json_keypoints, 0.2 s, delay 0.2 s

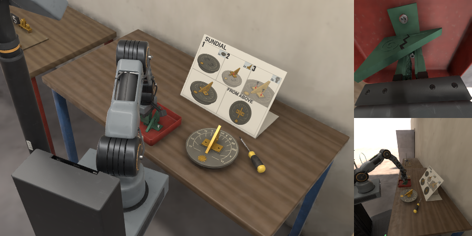R 519 149 864, 0 0 -100, -99 16 0, 10. Base. Camera -570 -413 1982, 69 27 -67, 39 -92 3
{"arm": {"points": [519.1, 148.5, 984.0, 534.0, 146.3, 864.0, 504.4, 151.1, 864.0]}, "base": [0.0, 0.0, 0.000]}

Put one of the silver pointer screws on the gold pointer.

{"arm": {"points": [517.7, 146.6, 1007.3, 530.6, 144.6, 887.3, 505.0, 148.8, 887.3]}}
